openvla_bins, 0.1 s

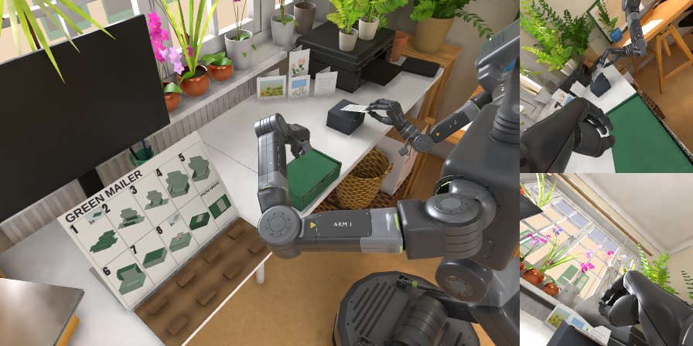R 412 -235 1312, -74 -28 61, -18 -79 -58, 0, tips 16 43 123, 22 54 125, 3 51 125, -12 50 121, -27 50 110. L 128 -64 1130, 11 60 79, -62 67 -42, 7, tips 15 -36 125, 21 -57 126, 4 -58 125, -13 -58 122, -28 -60 109. Base. Camera 1609, -2 -72 -69

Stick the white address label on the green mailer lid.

120 135 119 130 129 126 0 128 128 128 128 128 128 128 128 128 128 128 128 128 128 128 128 128 128 128 128 128 18 128 128 128 128 128 128 128 128 128 128 128 128 128 128 128 128 128 128
